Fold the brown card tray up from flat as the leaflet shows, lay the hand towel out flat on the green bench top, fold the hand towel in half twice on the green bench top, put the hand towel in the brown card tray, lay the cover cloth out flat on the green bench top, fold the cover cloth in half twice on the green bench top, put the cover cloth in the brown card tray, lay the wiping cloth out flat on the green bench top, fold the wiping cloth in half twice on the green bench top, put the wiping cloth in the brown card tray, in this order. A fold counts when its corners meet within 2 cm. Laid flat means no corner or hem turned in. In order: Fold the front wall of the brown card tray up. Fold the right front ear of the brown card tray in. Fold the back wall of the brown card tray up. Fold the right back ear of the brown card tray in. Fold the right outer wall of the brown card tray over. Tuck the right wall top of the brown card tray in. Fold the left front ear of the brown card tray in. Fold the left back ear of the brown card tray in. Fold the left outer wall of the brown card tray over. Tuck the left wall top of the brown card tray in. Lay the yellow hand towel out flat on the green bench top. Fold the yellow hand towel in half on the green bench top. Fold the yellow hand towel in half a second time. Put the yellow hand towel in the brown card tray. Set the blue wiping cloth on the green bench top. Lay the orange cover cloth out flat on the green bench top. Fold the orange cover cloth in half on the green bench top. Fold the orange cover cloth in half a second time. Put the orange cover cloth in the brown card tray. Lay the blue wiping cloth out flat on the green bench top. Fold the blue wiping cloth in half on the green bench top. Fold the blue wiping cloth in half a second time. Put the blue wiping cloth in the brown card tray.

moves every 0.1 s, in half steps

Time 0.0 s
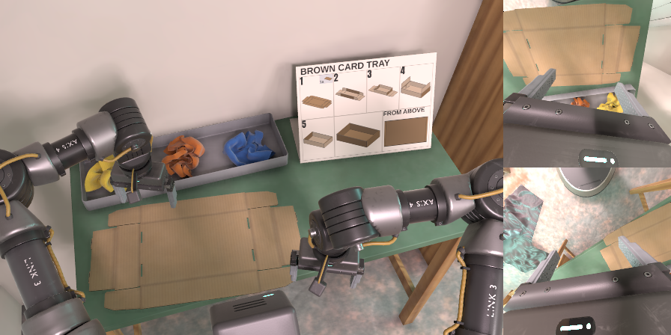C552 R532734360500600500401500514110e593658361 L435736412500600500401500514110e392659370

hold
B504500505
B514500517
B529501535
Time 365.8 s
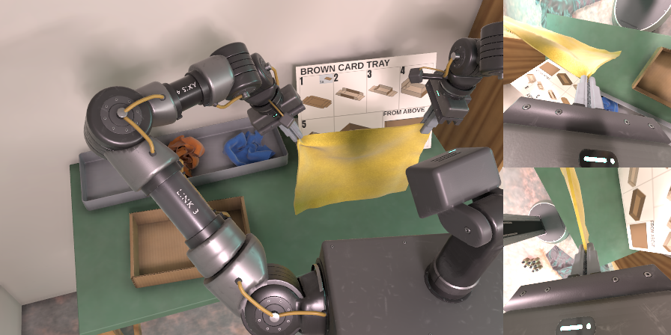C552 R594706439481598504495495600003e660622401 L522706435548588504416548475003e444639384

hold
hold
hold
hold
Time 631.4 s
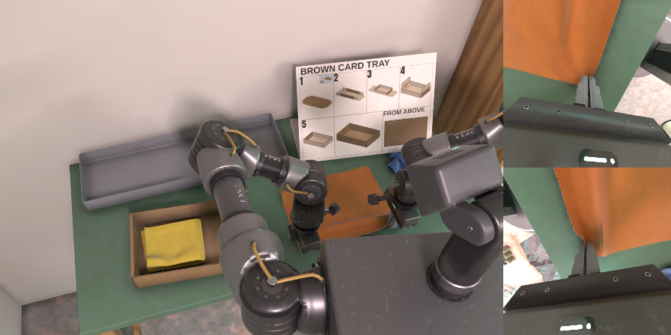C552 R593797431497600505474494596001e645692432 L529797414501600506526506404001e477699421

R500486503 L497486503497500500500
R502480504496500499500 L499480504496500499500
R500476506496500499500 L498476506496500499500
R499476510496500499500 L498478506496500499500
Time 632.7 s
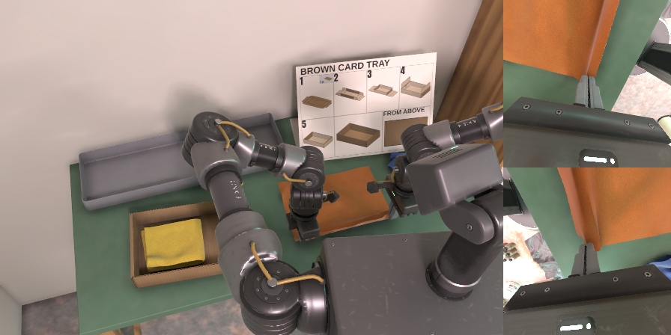C552 R593790434498600501474498597001e645685432 L529790417502600503526502403001e474692420

R497474519 L494472522
R495470524 L493470526
R492470530 L492470530
R491470535500500500500 L490470536
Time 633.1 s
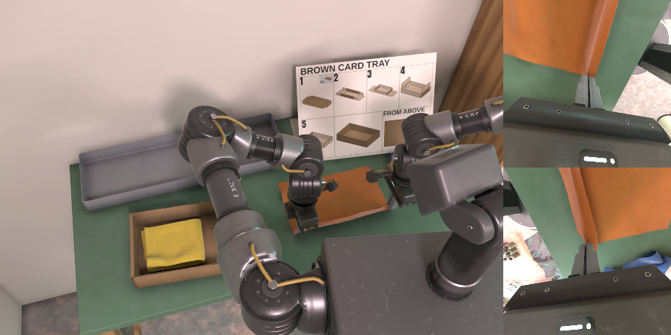C552 R592783439498600501474498597001e644681432 L528783422502600503526502403001e472687420

R490472542 L489468543
R491472550502500501500 L489468549
R488474556 L488470556503500500500
R489478559503500503500 L487476560504500498500e493474496
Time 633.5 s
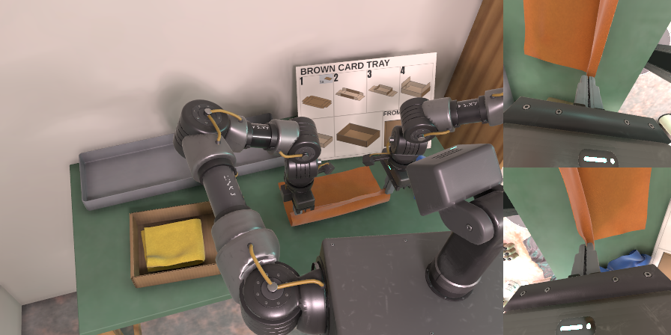C552 R589778448497600502474498597001e642677432 L525777432502600503526503403001e470682419

R487488560503500503500 L485488563
R489502562503500503500 L484502561503500500500
R490520557503500503500 L485520556
R490528555505500504500 L487530555
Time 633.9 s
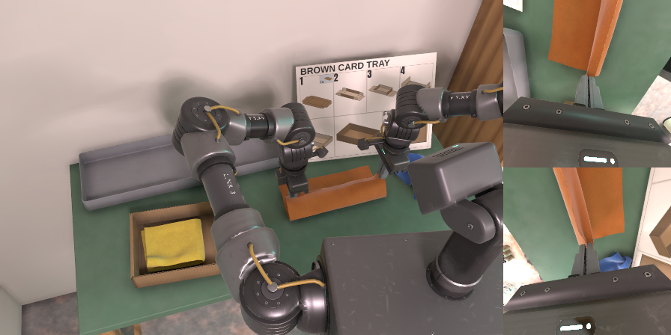C552 R587777460495600503474496597001e638678432 L523777444503600505526504403001e471681419

R491532547 L488536550502500501500
R492530543504500501500 L489534543
R495528536504500501500 L492530533504500501500
R495526530503500503500 L493528526
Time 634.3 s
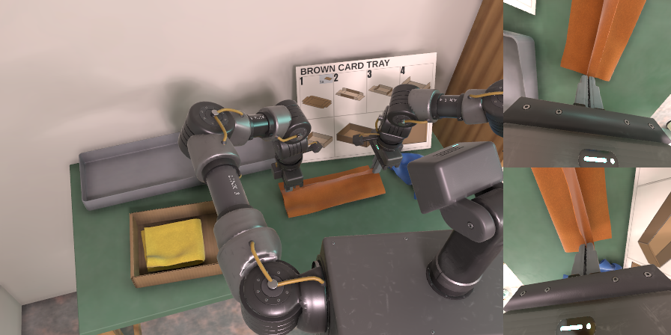C552 R585783468493600505474494596001e633684433 L521783453502600506526505403001e473685420

R497524524503500503500 L496526520
R499524520 L497524519502500501500
R500522518502500501500 L496522517
R498520514502500501500 L497520516502500501500
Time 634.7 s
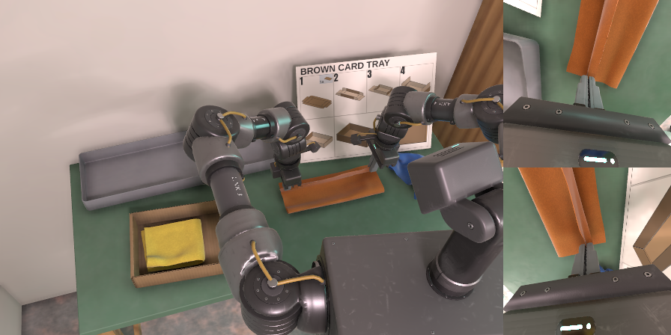C552 R584788473492599506474492596001e630688433 L520787457502600507525506404001e476689421

R501512508
R500504503 L499506502
hold
hold
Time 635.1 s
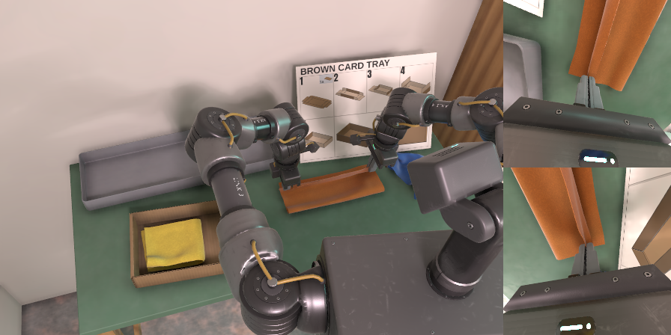C552 R584790475491599507474491596001e629690432 L520789459502600508526507404001e476690421

hold
hold
R502504504 L500504503
R502508507 L499508507
R499514510 L498514514
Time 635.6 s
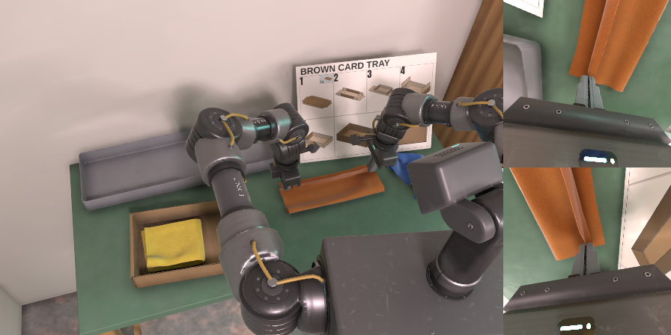C552 R584791476491599507475491596001e628691432 L520790460502600508526507404001e477690421

R499518513 L497518519
R500520516 L497520519
R500518516 L496518517
R498514511 L495516515
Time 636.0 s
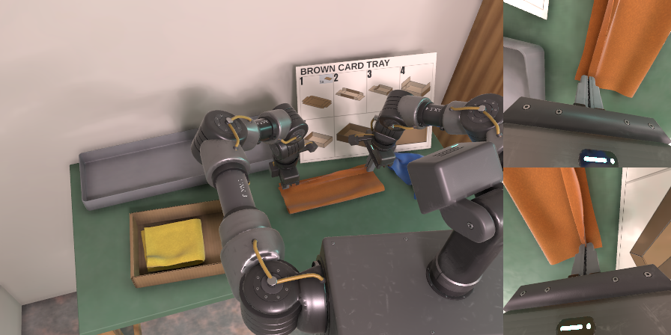C552 R584794479491599506475491596001e625694432 L519794463502600508526507404001e479693422

R501510508501500498515 L496512510502498501514
R501504508500500500510 L498506506502500501511
R499502504500500500522 L499502504500500500518
R497498503 L500498506
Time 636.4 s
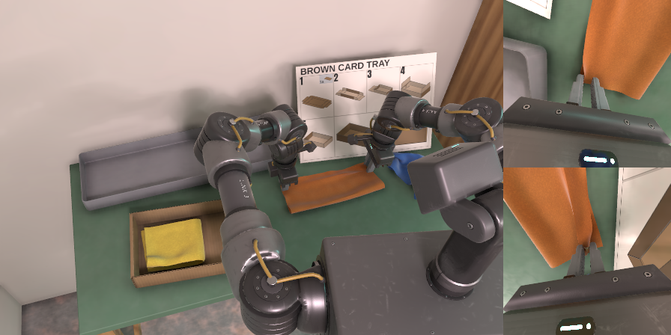C552 R584796480491599506475492596014e623696431 L518796465502600508526507404014e481694422

R497496503500500500512 L500494506500500500512
R498490506 L500488506
R498484506 L499484504
R499476504 L499476504
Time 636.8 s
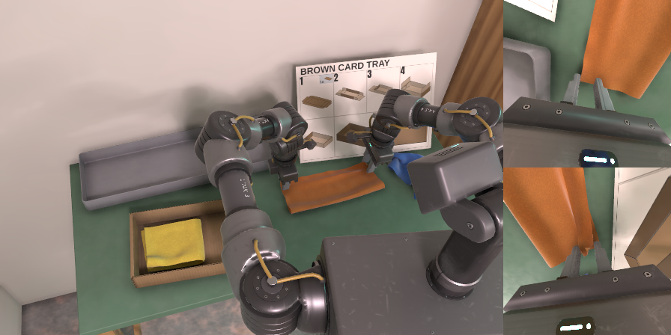C552 R583794481491599506475492596026e622695431 L518794466502600508526507404026e481693422

R499472504 L497472503
R500472503 L500472503
R500478500 L500480500
R500486500 L500488500
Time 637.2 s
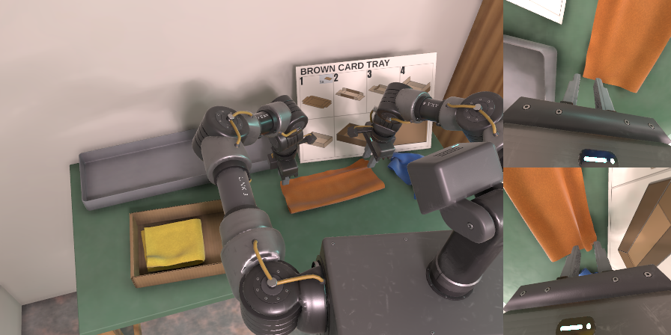C552 R583789482491599506475492596026e623691432 L518789467502600508526507404026e480690422

hold
hold
hold
hold
R501500498500506500500 L498494496501494498500
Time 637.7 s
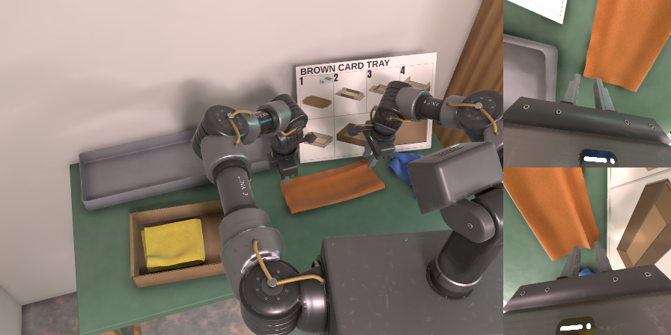C552 R583788482491599506475492596026e623691432 L518788467502600508526507404026e480690422

R503498497500512500500 L497488495501490496500
R501498496500514500500 L492484493501486496500
R500496497498516499500 L491486495500484494504
R500496497497518500500 L491484495500484494500
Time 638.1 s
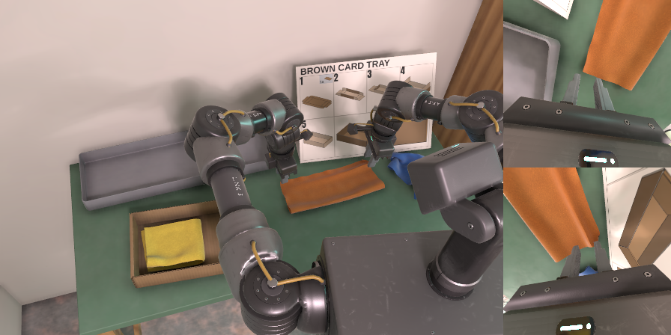C552 R583788481492599507485492599026e623691432 L517785465504600509536507407031e476689421

R501496496497520500504 L491482495500482494500
R505498494497522500500 L490480494501480493500
R505496494499524502500 L491480492501478493500
R505494494499526502500 L488478489499474492500
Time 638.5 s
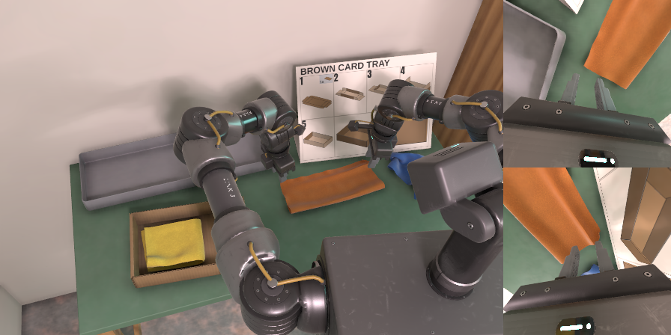C552 R584787480492600506499494600030e624691432 L515782464507599510547505412030e470687419

R504494495498528499500 L489476488499472492500
R502496494497532500500 L486476488498470490500
R504496493497536500500 L486476488498468490505
R504496493497538500500 L485478487498466490500
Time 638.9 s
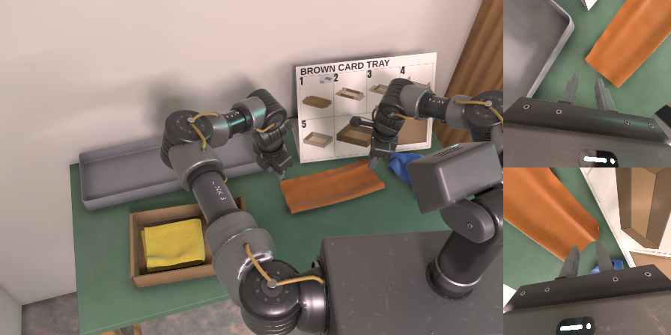C552 R585786479494600506524495597030e626692432 L512777462512599511567500426032e463686416

R504498493497538500500 L486480485496466489503
R504498493497538500500 L485484484496464489500
R504498493497540500504 L483486486495462488500
R504500493497542500500 L483486486495462488500
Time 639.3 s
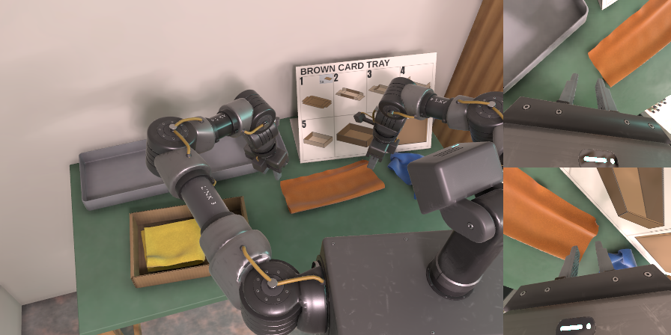C552 R585786478495600506550497587030e627693432 L509773459517598512584493446033e455687412

R504500493497542500500 L483488486495462488500
R504500493497540500500 L483488483494464489500
R502500494497538500500 L485488484494464489503
R502502494499538502500 L486488485494466489500
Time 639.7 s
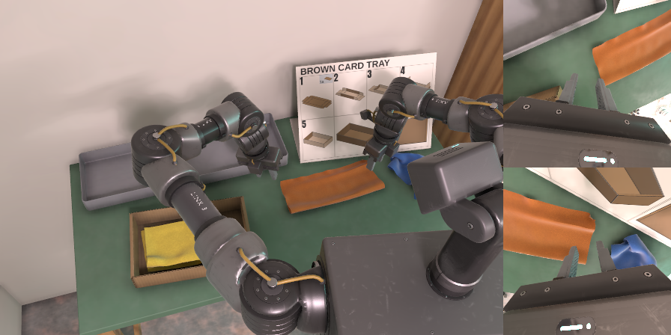C552 R586786476497600505572499569034e628694432 L506771456521597513594484469037e449688407

R502504494500536500500 L486488488495468490503
R504504493500534500500 L486490488494470492500
R502502494498530499503 L488492489494472492500
R503502497497528500500 L488496489494474492500
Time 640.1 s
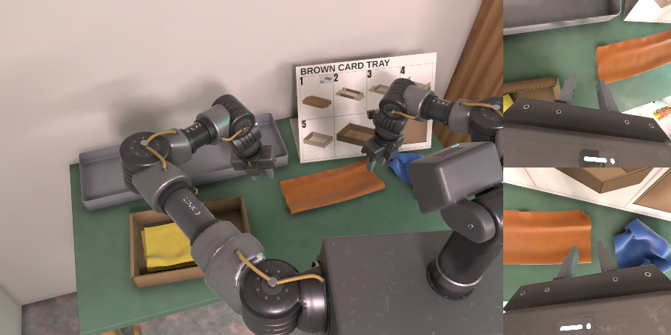C552 R587787475498600505586499551035e629696432 L503769453524596514597477490037e444689403

R501502498499526502500 L489496491495476493500
R503502497500524500496 L491498492495478493505
R501502496500520500500 L494498492494482495500
R501502496500518500500 L495498493495484496497
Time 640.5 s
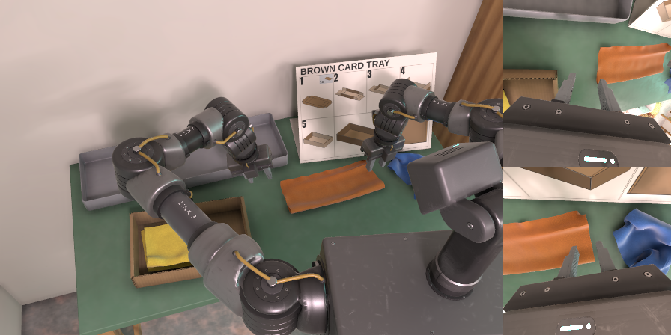C552 R587787475498600505593500536033e629697432 L501769452526595514596473505042e441690401

R503504497500516500500 L495498493495486496500
R501502498500516500500 L492500493497486495500
R500502497500514500500 L494500495498488496500
R498500499500508500500 L495500496498492499500
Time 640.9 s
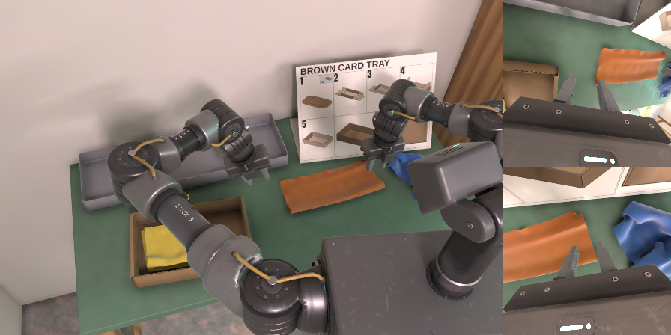C552 R587788474499600505596500526033e629699432 L500769451528595515594470514039e439690399

hold
hold
hold
hold
hold
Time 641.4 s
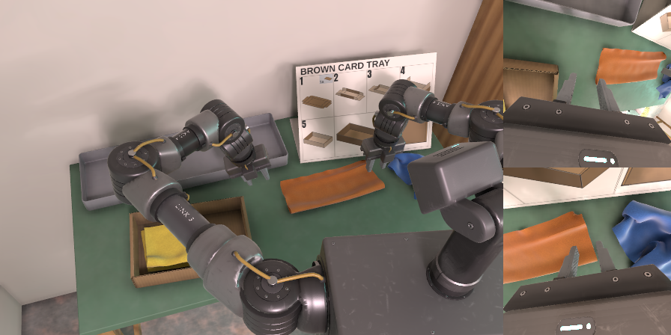C552 R587788474499600505597500526033e629699432 L500769451527595515594471515039e438690399

R496514499497494500500
R491528498496490499503
R485536495496486499500e467514498
R485532495496486499500
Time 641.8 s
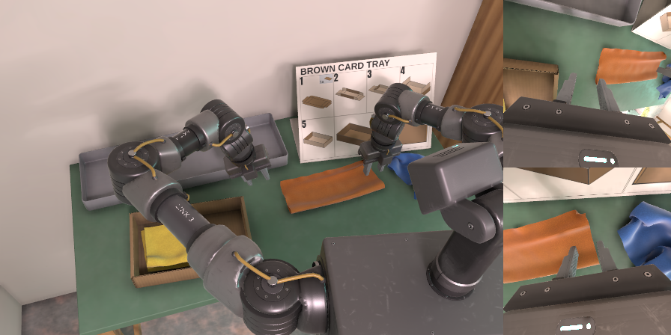C552 R586791474499600503595500530036e625701431 L500769451527595515594471515039e438691399

R493526496497490497496
R498518499
R501516498
R501512498
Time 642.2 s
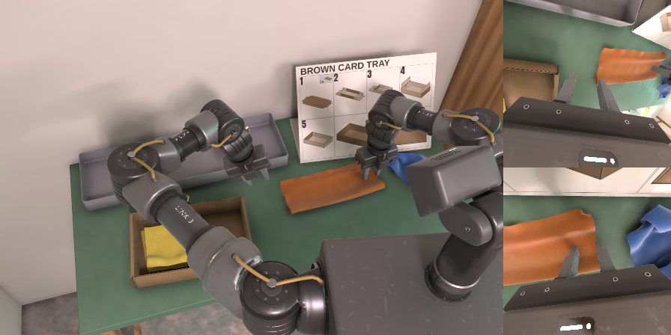C552 R584797473500600501593499536032e621703430 L500768451527595515594471515039e438691399

hold
R500504500502500501495
hold
R497504500500500500495
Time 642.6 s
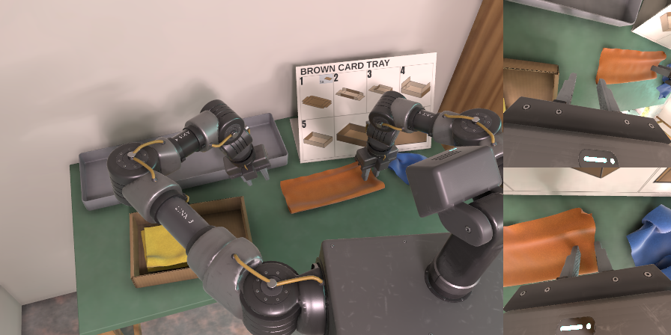C552 R584797473500600502593500536027e622704430 L500769451527595515594471515039e438691399

R496504499
R493504496500500500495
R493504496
R493506496499500502496
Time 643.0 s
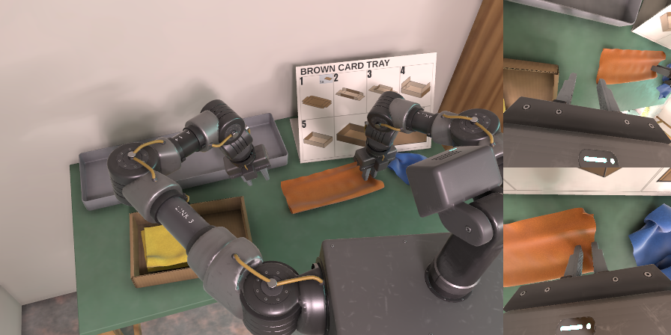C552 R583797473500600502593499536018e621704430 L500769451527595515594471515039e438691399

R494506498
R494506498500500500495
R493506496
R493506496500500500497
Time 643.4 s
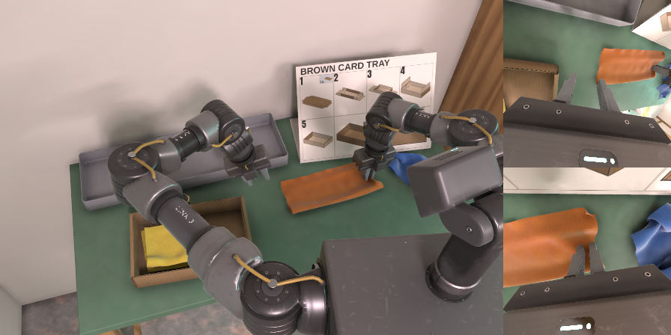C552 R582797473500600502593499536010e620704430 L500768451527595515594471515039e438691399

R493506496
hold
hold
R497506497
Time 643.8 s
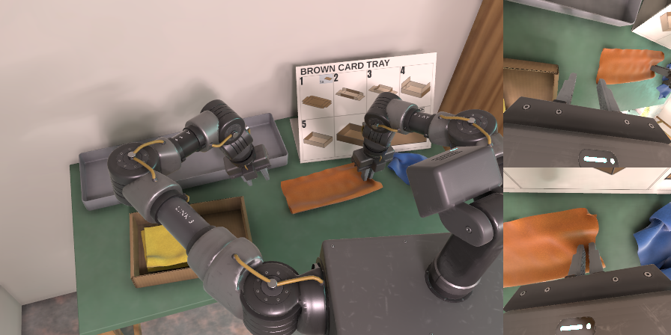C552 R582797472500600502593499536008e619704430 L500768451527595515594471515039e438691399

hold
hold
hold
hold
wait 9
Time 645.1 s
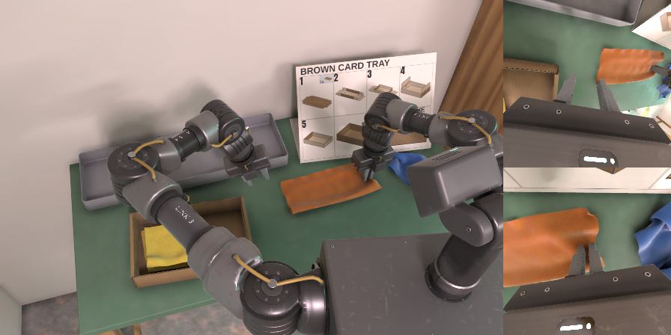C552 R582797472500600502593499536008e619704430 L500768451527595515594471515039e438691399

hold
hold
R498506499
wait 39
R498504499
R498502499
R498500499
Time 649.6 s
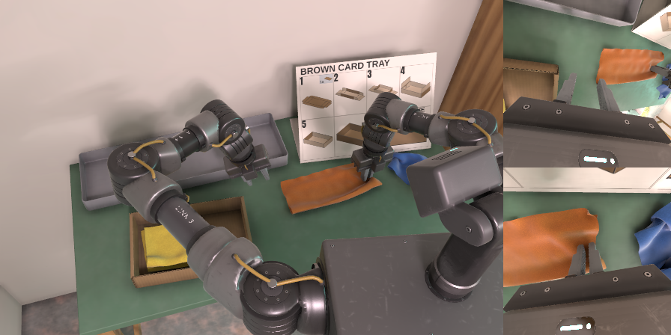C552 R581797472500600502593499536008e619704430 L500769451527595515594471515039e438691399

R498498499
R498492499
R498488499
R497482500500500500495
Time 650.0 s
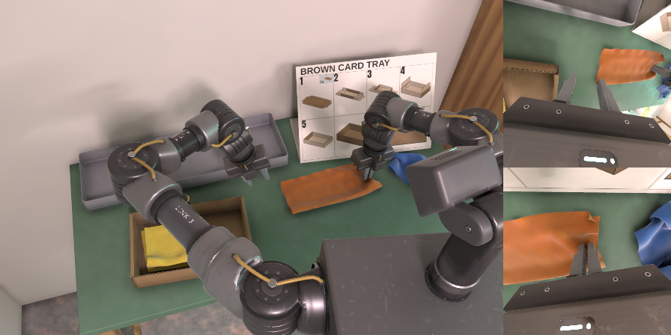C552 R581795472500600502593499536005e620703430 L500769451527595515594471515039e438691399

R494476500
R491472498
R490474496
R494482498
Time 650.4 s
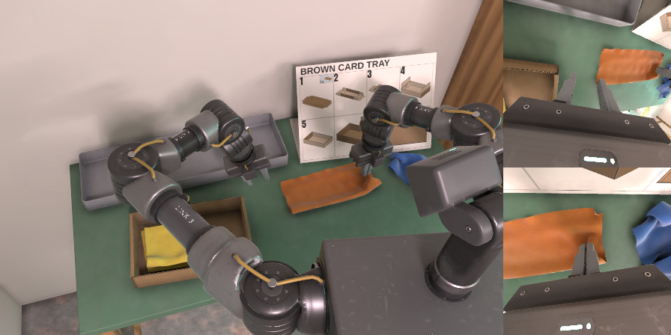C552 R579790472500600502593499536001e620700431 L500769451527595515594471515039e438691399

hold
hold
hold
hold
R503504500
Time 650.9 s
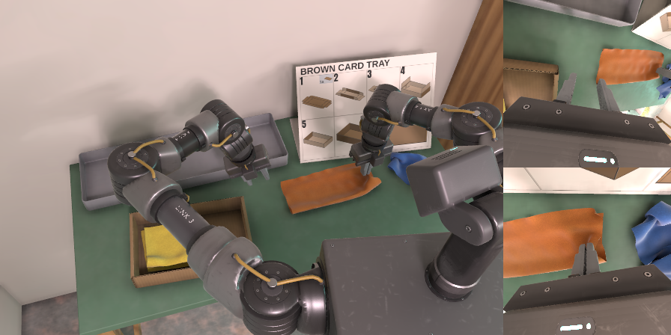C552 R579790472500600502593499536001e620699431 L500769451527595515594471515039e438691399

R504510501
R507516504
R510520504
R509522502
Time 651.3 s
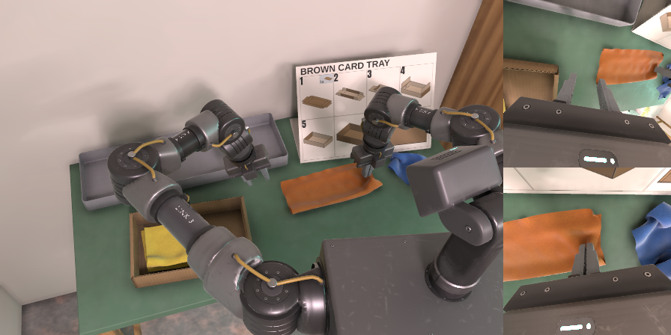C552 R581793472500600501593499536001e620701431 L500769451527595515594471515039e438691399

R509520502
R507518501
R506514500500500500514
R506510500500500500508
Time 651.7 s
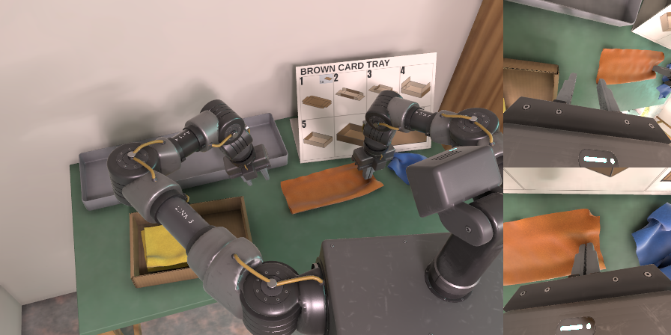C552 R582796473500600502593500536001e620703430 L500768451527595515594471515039e438691399

hold
hold
R500500500500500500511
hold
